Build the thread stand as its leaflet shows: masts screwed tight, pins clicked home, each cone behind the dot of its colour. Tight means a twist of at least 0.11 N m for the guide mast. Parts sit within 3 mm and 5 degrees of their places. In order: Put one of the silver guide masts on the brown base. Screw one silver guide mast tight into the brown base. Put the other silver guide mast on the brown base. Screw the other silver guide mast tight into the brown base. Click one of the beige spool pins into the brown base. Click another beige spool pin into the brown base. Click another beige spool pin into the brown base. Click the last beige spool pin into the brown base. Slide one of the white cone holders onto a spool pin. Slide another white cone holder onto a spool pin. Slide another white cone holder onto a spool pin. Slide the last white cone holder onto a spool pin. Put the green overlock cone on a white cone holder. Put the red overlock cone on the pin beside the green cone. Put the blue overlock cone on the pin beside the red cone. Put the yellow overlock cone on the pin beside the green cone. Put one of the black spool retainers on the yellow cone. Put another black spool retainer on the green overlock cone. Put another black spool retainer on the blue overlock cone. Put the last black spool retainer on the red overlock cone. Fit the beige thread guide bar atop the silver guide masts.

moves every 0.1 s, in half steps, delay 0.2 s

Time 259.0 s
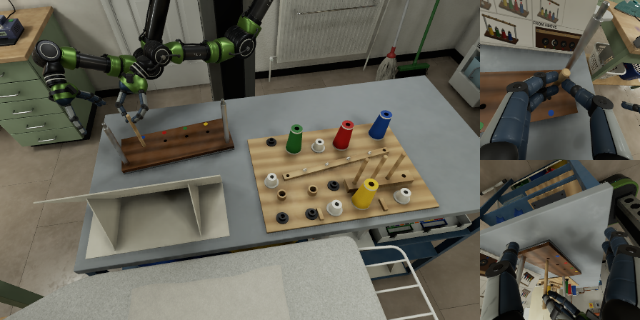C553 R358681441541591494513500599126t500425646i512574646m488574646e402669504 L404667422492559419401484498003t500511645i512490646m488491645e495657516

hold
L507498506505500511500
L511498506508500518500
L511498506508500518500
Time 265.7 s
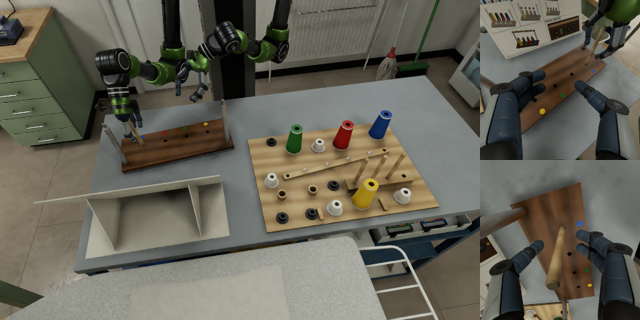C553 R404679418500600500492500600046t500468646i512531647m488531646e427675500 L449662444463557427411500546044t500531645i512470647m488470647e531677533

Rt500512500i500488500m500488500
Rt500503499i500498499m500499500
Rt500506498i500495498m500496499
R501498502t500505500i500495500m500496500
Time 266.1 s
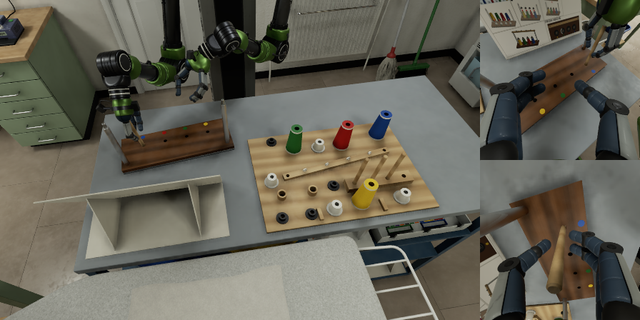C553 R405680417500600500492500600024t500479646i512520647m488521646e427675500 L449662444463557427411500546044t500531645i512470647m488470647e531677533

Rt500503501i500496501m500496501
Rt500503501i500497501m500496501
R501498502t500504500i500495500m500495500
Rt500505500i500495500m500494500
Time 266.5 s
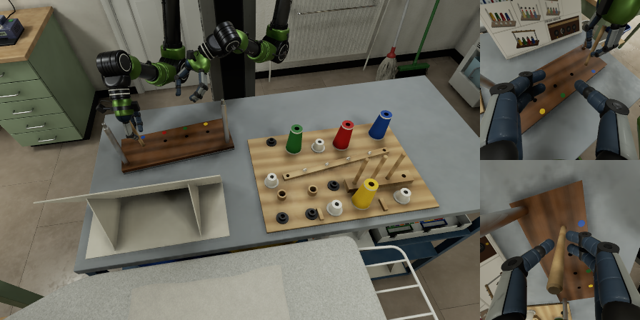C553 R405680417500600500492500600017t500483646i512517647m488518647e427675500 L449662444463557427411500546044t500531645i512470647m488470647e531677533

Rt500505500i500495500m500494500
Rt500505500i500495500m500495500
Rt500505500i500495500m500494500
Rt500501500i500497500m500494500
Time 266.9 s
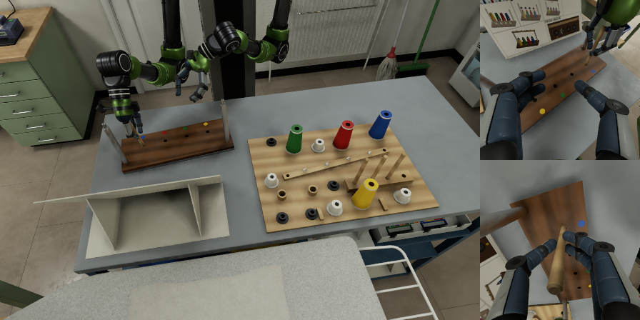C553 R405680417500600500492500600006t500489646i512511647m488511647e427675500 L449662444463557427411500546044t500531645i512470647m488470647e531677533

Ri500500499m500494500
Rt500504498i500496498m500498498
Rt500507497i500495498
Rt500505498m500502499
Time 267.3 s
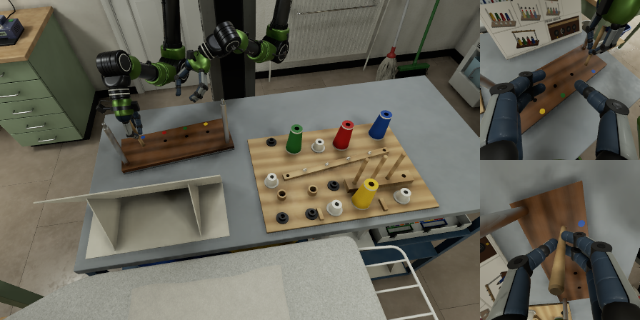C553 R405680417500600500492500600002t500489646i512511647m488506647e427675500 L449662444463557427411500546044t500531645i512470647m488470647e531677533

Rm500501500
hold
R502498504m500499500
R504498505
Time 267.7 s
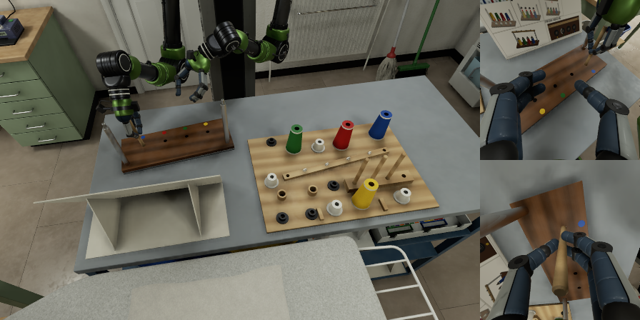C553 R405680417500600500492500600000t500491645i512511647m488507646e427675500 L449662444463557427411500546044t500531645i512470647m488470647e531677533

R506498508
R506500508
R504502509
R503504507
R502508505
